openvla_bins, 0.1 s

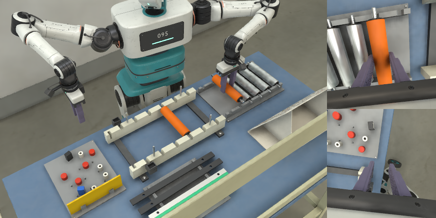R -348 29 1461, 2 68 74, -56 -60 57, 39. L 302 -101 1685, 2 67 74, -83 42 -36, 39. Base. Camera 1248, -2 -68 -74

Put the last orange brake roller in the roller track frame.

128 128 128 128 128 128 77 128 123 123 128 128 128 60 128 128 128
